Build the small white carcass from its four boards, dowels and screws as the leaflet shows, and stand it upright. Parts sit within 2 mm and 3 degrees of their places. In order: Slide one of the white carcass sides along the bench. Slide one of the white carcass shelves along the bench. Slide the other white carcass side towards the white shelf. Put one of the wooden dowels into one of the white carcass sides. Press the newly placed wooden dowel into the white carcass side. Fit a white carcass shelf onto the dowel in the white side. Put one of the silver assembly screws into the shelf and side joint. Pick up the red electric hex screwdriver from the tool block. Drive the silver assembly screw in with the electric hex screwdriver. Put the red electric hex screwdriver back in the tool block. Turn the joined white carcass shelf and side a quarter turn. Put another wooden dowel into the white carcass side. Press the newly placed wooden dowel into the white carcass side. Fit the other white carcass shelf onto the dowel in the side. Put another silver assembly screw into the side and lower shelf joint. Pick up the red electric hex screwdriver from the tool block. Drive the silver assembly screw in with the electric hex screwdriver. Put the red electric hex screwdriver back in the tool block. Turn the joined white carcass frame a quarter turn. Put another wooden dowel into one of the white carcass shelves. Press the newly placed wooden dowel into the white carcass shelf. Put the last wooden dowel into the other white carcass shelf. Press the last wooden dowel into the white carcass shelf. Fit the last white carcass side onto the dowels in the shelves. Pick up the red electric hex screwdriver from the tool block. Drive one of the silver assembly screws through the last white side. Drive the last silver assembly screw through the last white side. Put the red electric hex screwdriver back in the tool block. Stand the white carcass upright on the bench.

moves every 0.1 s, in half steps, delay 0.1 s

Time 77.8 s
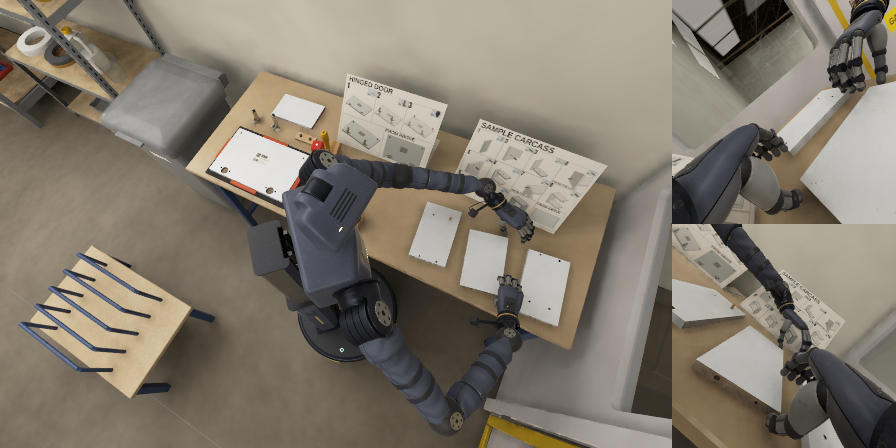C566 R603811317514589543527454585057t515511624i521583625m504583625r487583622l473586609e536756225 L626811367532589468438545564056t515489624i521418625m504417625r488417622l473415609e522764410

R504498511 L495500487
R504498511 L493500484
R504500511 L493500484
R503500513 L496498483
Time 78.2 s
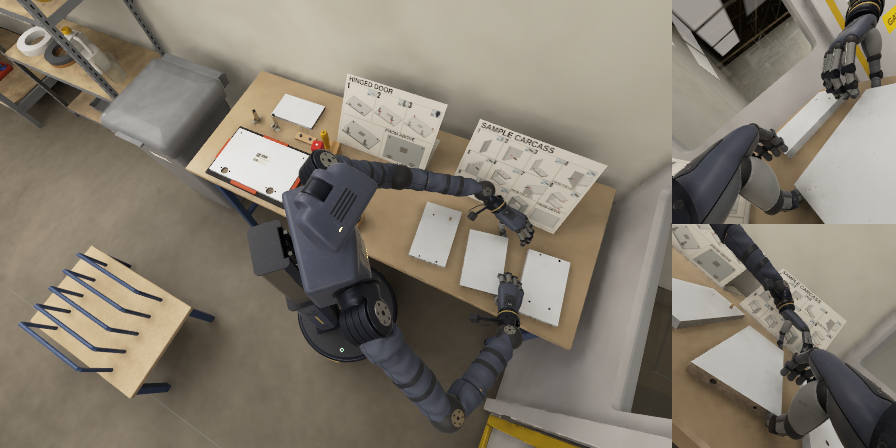C566 R604811320514589543527454585058t515510624i521583625m504583625r487583622l473586609e537757227 L625812364532589468438545564057t514489624i521418625m504417625r488417622l473415609e521765410

L497500487t504499500
Rt501506500 Lt506497500
Rt501508500 L497500493t508496501
Rt501509500 Lt509496501
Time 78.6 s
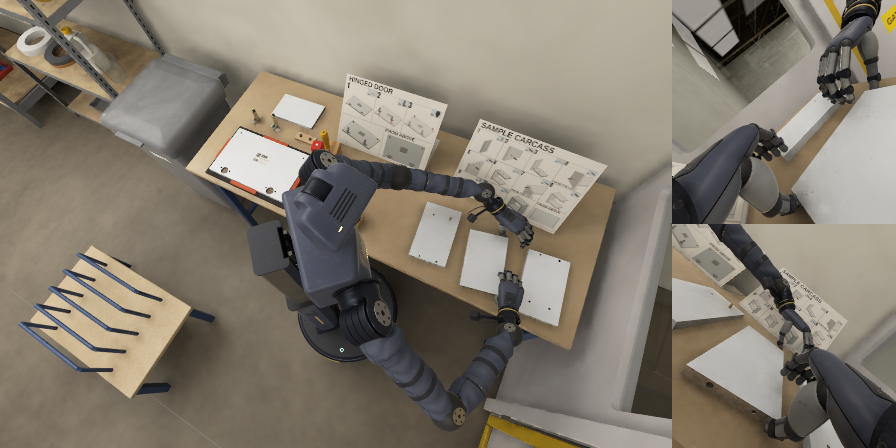C566 R605811321514589543528455585063t515506624i521583625m504583625r487583622l473586609e538757228 L625811362532589468438545564060t509492624i521418625m504417625r488417622l473415609e521766410

Rt500509500 Lt510495501
Rt500510500 Lt511494501
Rt500511500 Lt512494500
R501500506t501512501 L496500489t513494500
L497500487t514493500
R500498508t501513500
Rt501515500e505498503 Lt515492500
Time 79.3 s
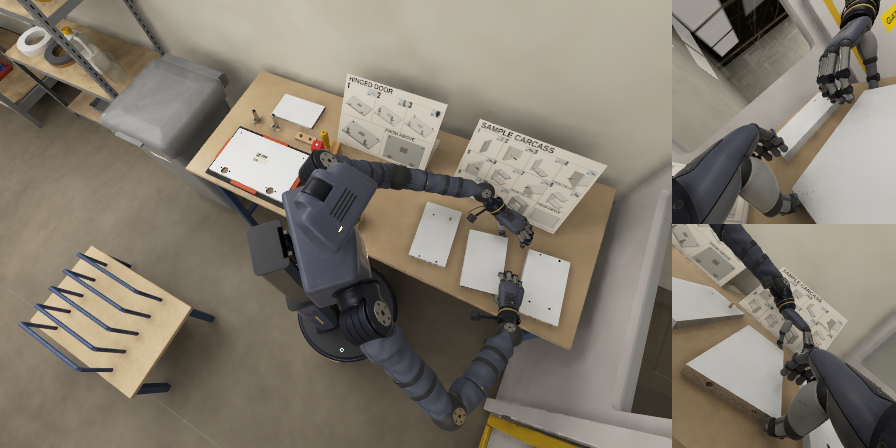C566 R605811321514589542528455585062t515506625i521583625m504583625r487583622l473586609e538756228 L625811363532589469438545564060t511492624i521418625m504417625r488417622l473415609e520766410

R500496508t501516500 L497496487t516491500
R500492508 L496492489
R498484508t501518499 L494484489t517490500
R496474509t501519499 L492474490t516489500
